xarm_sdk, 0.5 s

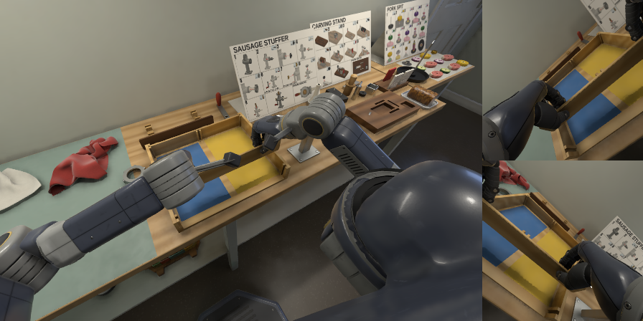R 428 -298 997, 10 1 -99, 98 14 10, 0, tips 16 41 123, 21 57 125, 5 55 124, -12 53 122, -27 54 109. L 428 -73 995, 10 -1 -99, -99 14 -10, 0, tips 16 -41 123, 21 -57 125, 4 -55 124, -13 -53 122, -28 -54 110. Base. Head -30 50. Camera 101 -39 1437, 56 -32 -77, -50 -87 0
right.set_servo_cartesian([428.1, -297.9, 997.5, 174.1, 0.1, 98.1])
right.set_gripper_position(0)
right.move_thumb(15.8, 41.1, 123.1)
right.move_index(21.1, 56.8, 124.9)
right.move_middle(4.7, 55.3, 124.3)
right.move_ring(-12.5, 53.3, 121.7)
right.move_little(-27.5, 53.9, 109.1)
left.set_servo_cartesian([428.0, -73.5, 995.1, -174.1, 0.0, -98.0])
left.set_gripper_position(0)
left.move_thumb(15.8, -40.9, 123.3)
left.move_index(21.1, -56.6, 125.2)
left.move_middle(4.3, -54.9, 124.4)
left.move_ring(-13.1, -52.8, 122.0)
left.move_little(-27.6, -54.2, 109.6)
base.move(0.0, 0.0, 0.0)
head.move(-30.0, 50.0)

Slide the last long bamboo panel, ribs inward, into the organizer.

right.set_servo_cartesian([426.3, -301.2, 997.6, 174.0, 0.0, 97.9])
right.move_thumb(15.8, 65.1, 112.1)
right.move_index(19.8, 39.0, 117.0)
right.move_middle(4.9, 47.3, 120.3)
right.move_ring(-11.7, 48.4, 119.4)
right.move_little(-27.5, 53.8, 109.1)
left.set_servo_cartesian([425.9, -76.5, 995.6, -174.1, 0.2, -97.9])
left.move_thumb(14.8, -65.8, 111.3)
left.move_index(20.1, -40.7, 118.2)
left.move_middle(4.7, -46.1, 119.6)
left.move_ring(-12.1, -46.8, 119.0)
left.move_little(-27.4, -54.9, 109.6)
base.move(0.1, 0.0, 0.0)
